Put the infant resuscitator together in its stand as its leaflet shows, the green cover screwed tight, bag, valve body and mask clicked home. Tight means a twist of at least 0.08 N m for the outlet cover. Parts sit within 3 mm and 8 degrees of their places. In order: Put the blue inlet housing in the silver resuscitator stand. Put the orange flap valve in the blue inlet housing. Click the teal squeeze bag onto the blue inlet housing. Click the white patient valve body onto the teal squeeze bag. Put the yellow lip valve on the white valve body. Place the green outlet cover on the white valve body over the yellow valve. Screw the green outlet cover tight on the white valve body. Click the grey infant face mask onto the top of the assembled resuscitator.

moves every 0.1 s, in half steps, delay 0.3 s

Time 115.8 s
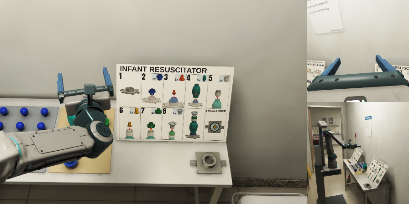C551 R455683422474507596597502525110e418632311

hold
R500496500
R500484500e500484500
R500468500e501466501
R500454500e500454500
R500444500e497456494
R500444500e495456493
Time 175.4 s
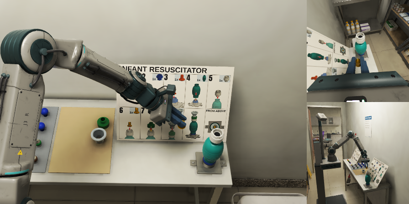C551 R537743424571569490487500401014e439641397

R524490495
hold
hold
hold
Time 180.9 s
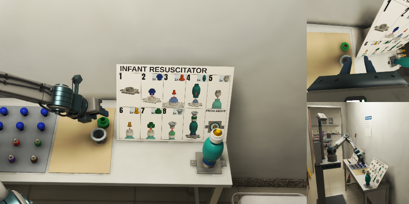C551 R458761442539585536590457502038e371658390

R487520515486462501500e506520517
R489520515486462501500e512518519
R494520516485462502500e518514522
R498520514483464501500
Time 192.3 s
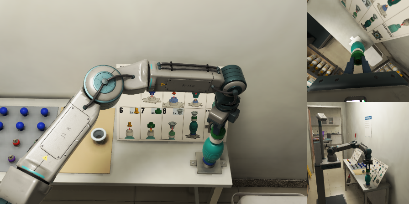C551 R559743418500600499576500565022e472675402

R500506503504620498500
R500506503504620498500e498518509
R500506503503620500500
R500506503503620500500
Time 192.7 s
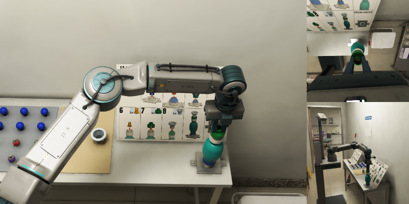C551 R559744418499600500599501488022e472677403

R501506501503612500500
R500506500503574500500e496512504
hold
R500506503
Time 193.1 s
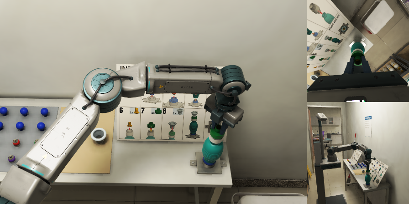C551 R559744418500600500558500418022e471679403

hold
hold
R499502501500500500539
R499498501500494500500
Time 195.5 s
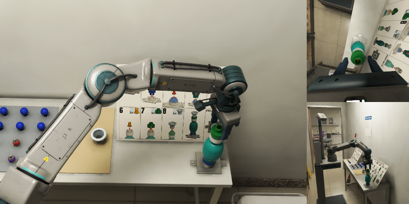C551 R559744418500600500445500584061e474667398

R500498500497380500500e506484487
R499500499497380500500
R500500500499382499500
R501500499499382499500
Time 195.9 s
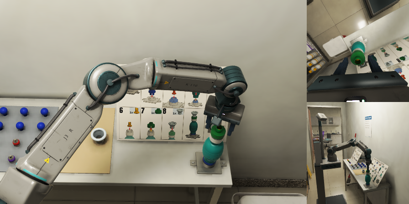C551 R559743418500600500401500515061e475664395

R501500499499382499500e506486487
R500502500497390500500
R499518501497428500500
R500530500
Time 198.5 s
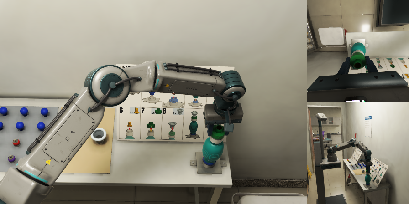C551 R559748418500600500401500513045e475667397

R499508501503620500500e496520513
R499508501504620501500e498520511
R499508501504620501500e496520510
R500508503504620501500e495520509
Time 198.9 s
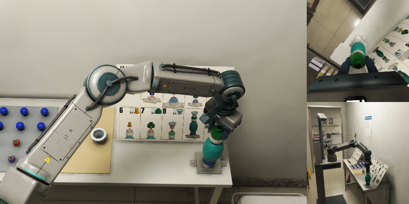C551 R559748418500600500443500582045e474671399

R499508504504620501500e498520509
R500506503504620501500e493518507
R500506503504620498500
R500506503504620498500
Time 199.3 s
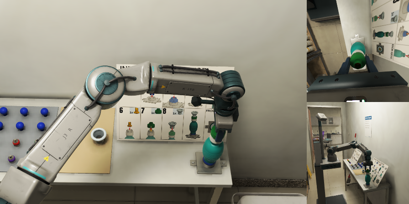C551 R559748418500600499523501597045e473675401

R500506503504620498500e493514507
R501506501504620498500
R501506501504620498500e495518509
R501506501504620498500
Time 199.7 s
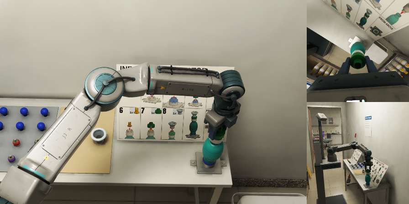C551 R558749418499600499588501548045e472678402

R500504503503620500500
R500504503501620499500e495514506
R499504501501620499500
R499504501504612498500e496514507
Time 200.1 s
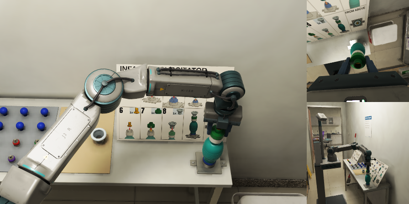C551 R559749418499600500594501467045e472680403

R500504500503572500500
R501504501503530500500
hold
hold
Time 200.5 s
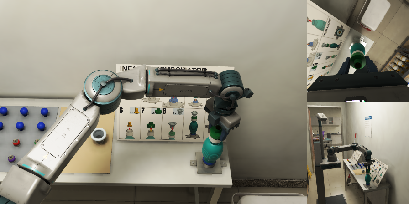C551 R558749418500600500543500410045e471682404

R500498503501500499514
R500494503501494499500
R500492500501454499500
R500496497500410500500e500490497
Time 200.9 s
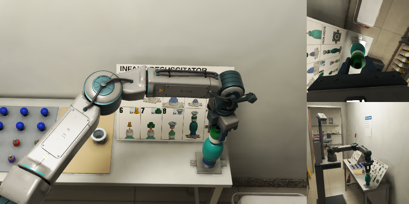C551 R559749418500600500538500408045e471682404

R501498499497386500500
R501500501497382500500
R500498500499382499500e500486497
R499500499499382499500
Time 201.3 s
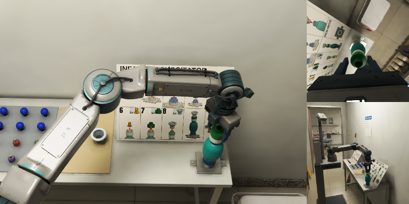C551 R559748418500600500572500430059e471681404

R499500501497382500500e500492497
R500500500497382500500
R501500499497382500500
R500500500497382500500e503488494
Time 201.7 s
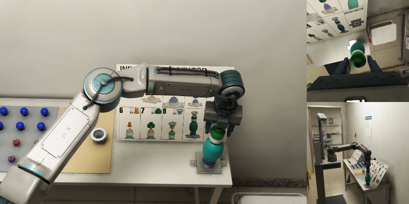C551 R558748418500600501600500506059e472678403

R500498500497382500500
R500500500497380500500
R500500500499380499500e504484493
R501500499499382499500
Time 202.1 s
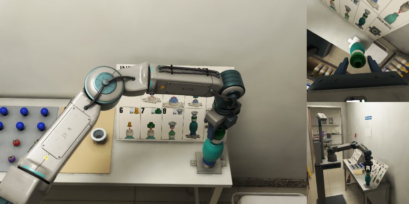C551 R559748418500600500562500578059e472675401

R499500499497382500500
R501498499497382500500e505486491
R500500500497382500500
R500502500497382500500
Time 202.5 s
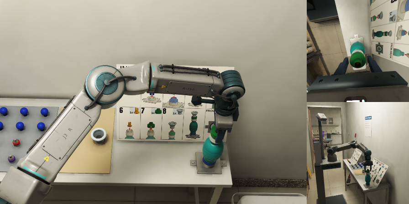C551 R559748418500600501484499599059e474671399

R500500500497382500500
R500498497499382499500e504482490
R500500500499382499500
R500500500499382499500
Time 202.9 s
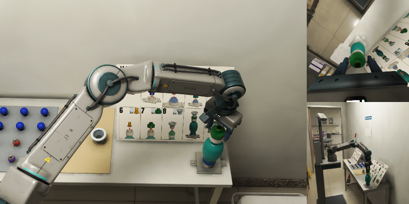C551 R559748418500600500416499554059e475668397

R500498500497382500500e508484485
R500500497496382499500
R500500500496382499500
R500500500499388499500e509484487
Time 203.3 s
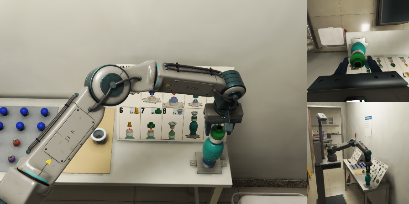C551 R559748418500600501403500474059e477664394

R500498500500428500500
R500500500500470500500
R500500500
hold
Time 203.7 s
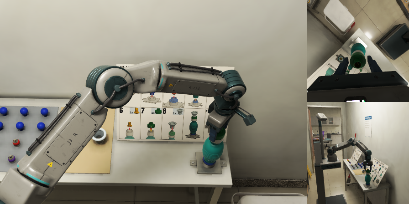C551 R559748418500600500451500413059e478661392

R500500500500502500460
R500500500500502500460
R500500500500500500460
R500500500500500500490
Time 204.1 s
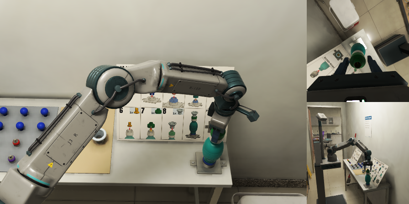C551 R559748418500600500456500410059e478661392

R500502500500500500490
R500506500500500500490
R500512500500508500500
R500512500500546500500
R499512501501590501500
R499512501503614500500e490522520
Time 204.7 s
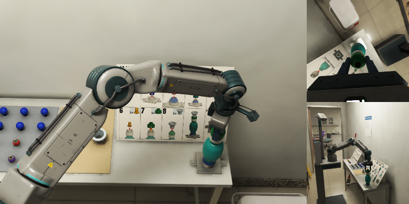C551 R559748418500600501455500410046e478662392

R499512501503620500500e487524520
R500512503503620500500e488524519
R500510503503620500500e491520516
R500510503503620500500e491520516
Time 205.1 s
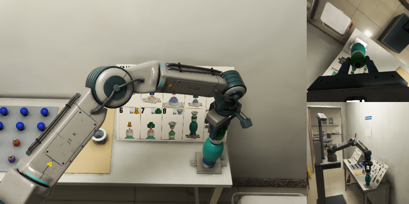C551 R559748418500600500412500452046e477665395

R501510501504620498500e491520516
R501510501503620500500e491520513
R500510500503620500500e491520513
R499510501503620500500e489520515
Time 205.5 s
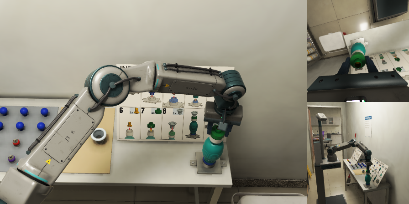C551 R558748418500600500406500533046e475668398

R499508501503620500500e491520513
R500508503501620501500e493522510
R500508503503620500500e496520510
R500508503503620500500e495520509
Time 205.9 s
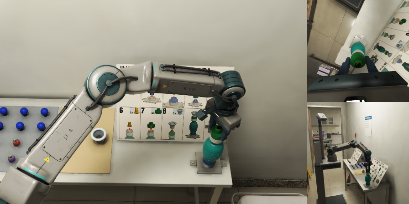C551 R559748418500600500461500592046e473672400

R499508501506620500500e495516509
R500508503506620500500e496516507
R500508503506620500500e496516507
R500508506504618498500e496514507
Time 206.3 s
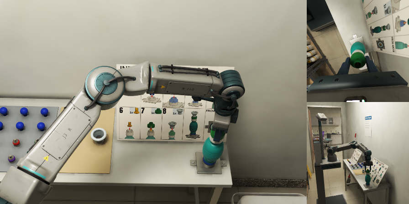C551 R559748418500600499543501590046e473676402

R502506504504620498500e496516507
R500506503504620498500
R500506503504620498500
R500506503504620498500e493516507
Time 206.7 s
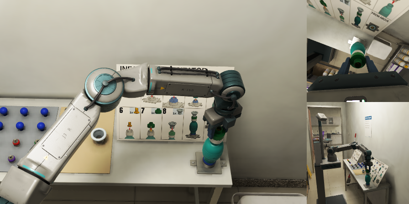C551 R558749418499600499596501529046e472679403

R501506501503620497500
R501506501501620499500
R501506501503612500500e496514504
R500506500503574500500
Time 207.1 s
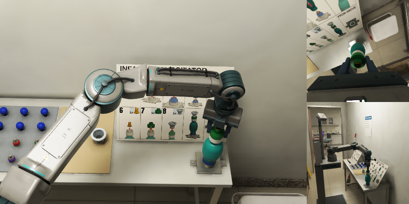C551 R558749418499600500586501449046e472681404

R500506500501532499500
hold
hold
R500502500500500500514
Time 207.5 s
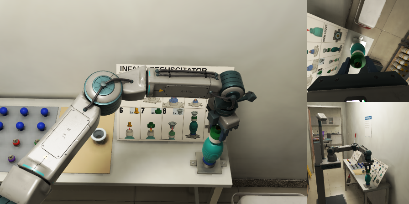C551 R559749418500600500539500408046e471683404

R500498500500492500513
R500498500500454500500
R500498500499412499500e501490499
R500500500497388500500
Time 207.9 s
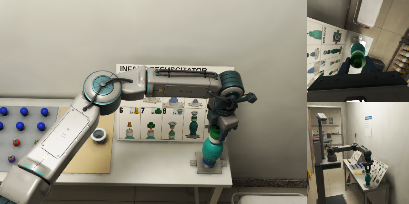C551 R559749418500600500538500408060e471682404

R500500500497384500500e503492497
R500498500499384499500
R500498500499384499500
R499498501497382500500e501488496
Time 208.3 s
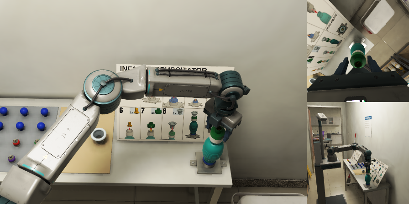C551 R559749418500600500584500446059e472680403

R501500499497382500500
R500502500497384500500
R500500500499384499500e503486494
R500500500497384500500
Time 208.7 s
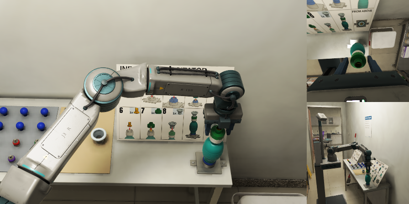C551 R559748418500600500597500525059e472678403

R500500500497384500500
R500498500497384500500e503486494
R500500497497382500500
R499500499497382500500
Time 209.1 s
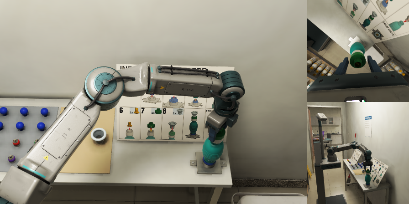C551 R559749418500600500548500588059e473674401

R501500499499384499500e505484491
R500500500499384499500
R499500501497384500500
R500498500497382500500e507486490
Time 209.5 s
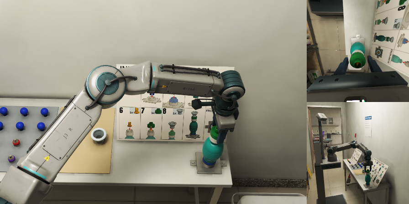C551 R559749418500600500467500595059e474671399

R501498499497384500500
R500500500499384499500
R500500500499384499500
R500500497497384500500e506484487
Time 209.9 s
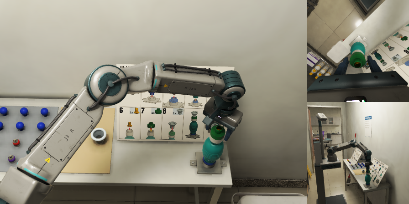C551 R559748418500600501408499540059e475668397

R501500499496390499500
R499500501499428499500
hold
R500500497500496500500
